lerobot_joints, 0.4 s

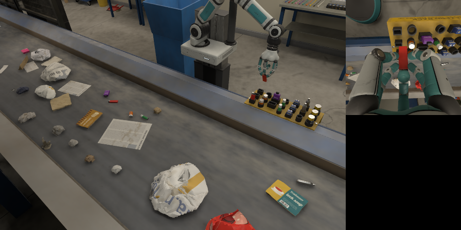R joints -86 27 94 -17 58 59, 163 569 315, 25 2 -97, 79 58 22, 30, tips 0 -31 147, 29 -10 147, 12 14 149, 13 -17 93, -17 -7 149. Torso joints 796. Base. Camera 1474 1055 1189, -53 -53 -66, -65 75 -8
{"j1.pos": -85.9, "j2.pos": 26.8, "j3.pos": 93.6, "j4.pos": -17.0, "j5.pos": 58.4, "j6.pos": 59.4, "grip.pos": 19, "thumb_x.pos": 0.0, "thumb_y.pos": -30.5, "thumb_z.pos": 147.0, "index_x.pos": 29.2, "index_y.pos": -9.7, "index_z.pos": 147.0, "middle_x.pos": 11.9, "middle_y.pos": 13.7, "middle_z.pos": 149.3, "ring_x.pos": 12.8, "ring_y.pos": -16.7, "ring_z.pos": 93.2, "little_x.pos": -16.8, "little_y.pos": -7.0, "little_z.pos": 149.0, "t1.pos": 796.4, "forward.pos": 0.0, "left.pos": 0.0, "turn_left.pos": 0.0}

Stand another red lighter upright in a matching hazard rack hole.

{"j1.pos": -90.6, "j2.pos": 28.6, "j3.pos": 98.5, "j4.pos": -34.6, "j5.pos": 56.9, "j6.pos": 74.7, "grip.pos": 10, "thumb_x.pos": 0.0, "thumb_y.pos": -30.5, "thumb_z.pos": 147.0, "index_x.pos": 29.1, "index_y.pos": -9.7, "index_z.pos": 147.0, "middle_x.pos": 4.6, "middle_y.pos": 6.8, "middle_z.pos": 144.4, "ring_x.pos": 12.6, "ring_y.pos": -16.9, "ring_z.pos": 93.7, "little_x.pos": -7.7, "little_y.pos": -1.6, "little_z.pos": 144.4, "t1.pos": 796.4, "forward.pos": 0.0, "left.pos": 0.1, "turn_left.pos": 0.0}
